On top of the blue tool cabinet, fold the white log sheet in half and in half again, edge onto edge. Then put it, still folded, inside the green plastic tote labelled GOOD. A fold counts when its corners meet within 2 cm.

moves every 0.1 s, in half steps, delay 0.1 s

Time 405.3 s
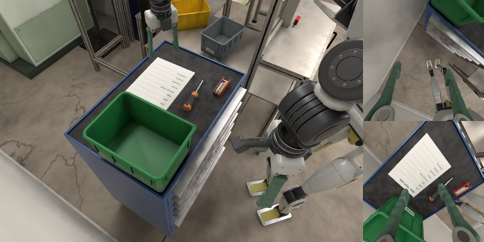C556 R484651429501600500585500553084e550555458 L550640303500600500514500599124e598542253

R467502526500428502500 L504500481498504500500
R475502518500448502500 L503500493
R486502511500470502500
hold
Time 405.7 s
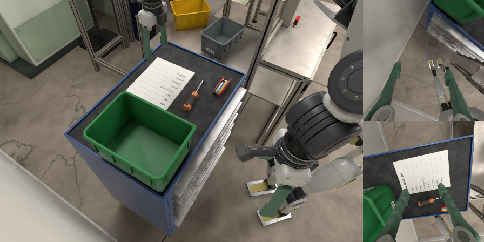C556 R478651433500600500552500585084e549555453 L551640299500600500516500599124e601542249

hold
R500500500
R498510500e494520501 L500508500e493520495
R500528500502500498500e485540505 L500524500502502498500e477558480
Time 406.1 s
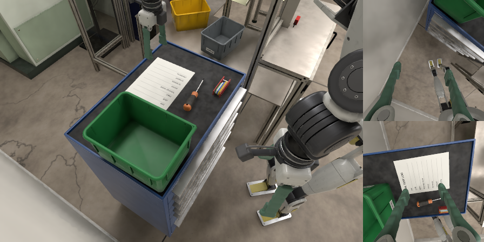C556 R478651433499600500550500587084e549555453 L551640299500600500516500599124e601542249

R502548502501500496500e480558512 L500544498e465592473
R498552498e482562520 L496552499500500498500e464600475
R498556500e483566524 L498556498e472586484
R502550500e487564523 L502550502e483560489
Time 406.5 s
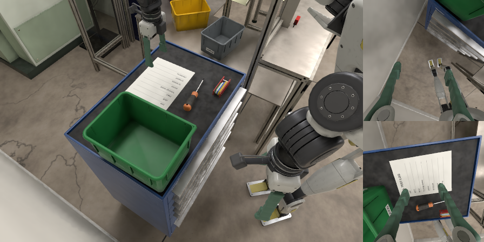C556 R478662433501600500550499587084e546566456 L551650299501600500517499599124e595559244

R502538502e490556519 L502540502e492542493
R502536500e491554516 L502538502e493540495
R502538500e491554514 L500540500e493542495
R498536498e493552514 L498536498e495538495
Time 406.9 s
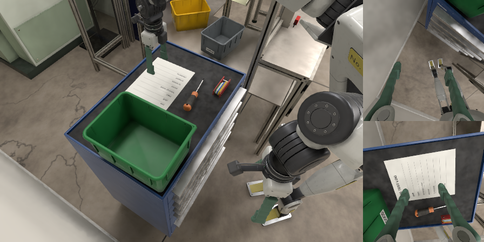C556 R478671433501600500550499587084e543579460 L552659300501600500517500599124e592570242

R498534500e492550512 L500534498e497536495
R500532500500500500500e494548511 L500534500e497536497
R500532500e496544511 L500534502e497538497
R500528500500500502500e498536509 L500530500500500502500e499534496
